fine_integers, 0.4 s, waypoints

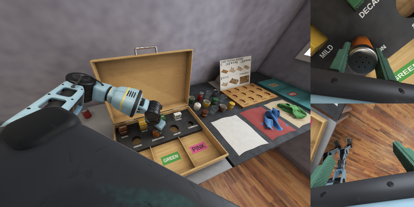R 409 -434 1238, 0 0 -100, 0 -100 0, 110. L 415 186 884, 14 -3 -99, -20 -98 0, 44. Base. Head 26 43. Camera 88 36 1446, 66 32 -68, 43 -90 0
40938,-43408,123756,-31409,-13,4,11000,41536,18568,88371,31041,-3094,2281,4380,0,0,0,4493,7514

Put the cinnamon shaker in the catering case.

40932,-43404,123759,-31407,-14,-1,11000,41450,18519,87423,31040,-3092,2286,3383,6,-3,0,4480,7520
